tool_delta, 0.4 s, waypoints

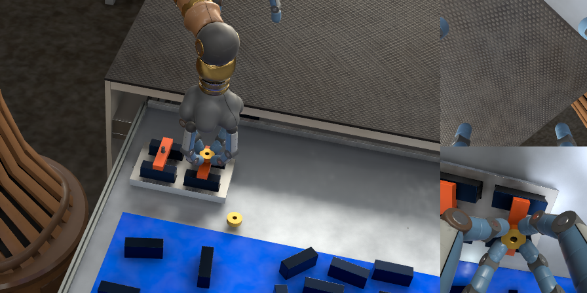R 63 1069 1139, 0 100 0, 73 0 -68, 24, tips 0 -21 175, 21 0 176, 0 22 176, -23 -1 177. L 94 871 1424, 0 100 0, -33 0 -94, 195, tips 0 110 179, 110 0 179, 0 -110 179, -110 0 179. Camera 1147, 6 68 74, 100 -8 0

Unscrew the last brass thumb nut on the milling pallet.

R500500498500500468485t500526482i458501466m500458467r544502465 L500500500500500500500
